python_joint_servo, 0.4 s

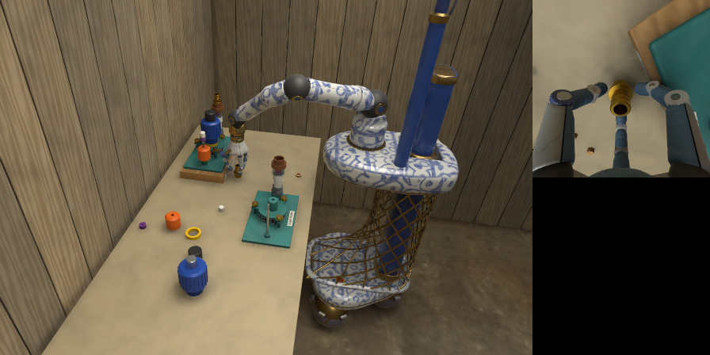R joints -28 69 -40 81 52 49 33, 600 31 43, 0 0 -100, 47 -88 0, 45, tips 0 -31 146, 27 15 146, -26 15 146. Torso joints 594. Base. Camera 293 1491 1042, 10 -81 -57, -99 -14 3
arm.servo_j([-0.485, 1.207, -0.696, 1.410, 0.908, 0.863, 0.582])
arm.gripper.move(0.045)
arm.move_thumb(0.000, -0.031, 0.146)
arm.move_index(0.027, 0.015, 0.146)
arm.move_middle(-0.026, 0.015, 0.146)
torso.move(0.594)
base.move(0.000, 0.000, 0.000)

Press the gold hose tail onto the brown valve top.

arm.servo_j([-0.485, 1.202, -0.694, 1.420, 0.910, 0.856, 0.575])
arm.gripper.move(0.038)
arm.move_thumb(0.000, -0.027, 0.146)
arm.move_index(0.023, 0.014, 0.146)
arm.move_middle(-0.023, 0.013, 0.147)
